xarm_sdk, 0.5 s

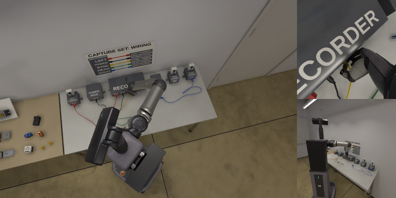R 365 -397 32, 46 45 -77, -45 -62 -64, 0, tips 14 31 89, 15 48 91, 6 37 53, -9 36 47. Base. Camera -131 36 1514, 21 -31 -93, -81 -59 1
arm.set_servo_cartesian([365.2, -396.7, 31.7, -140.1, -4.8, -39.8])
arm.set_gripper_position(0)
arm.move_thumb(14.0, 30.8, 88.8)
arm.move_index(15.3, 48.5, 91.2)
arm.move_middle(5.7, 37.4, 53.0)
arm.move_ring(-8.6, 36.5, 47.2)
base.move(0.0, 0.0, 0.0)

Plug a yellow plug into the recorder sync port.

arm.set_servo_cartesian([359.7, -393.1, 30.4, -140.2, -4.6, -39.6])
arm.set_gripper_position(3)
arm.move_thumb(16.3, 46.6, 79.8)
arm.move_index(19.2, 32.1, 80.0)
arm.move_middle(5.7, 37.5, 53.1)
base.move(0.2, -0.1, 0.0)
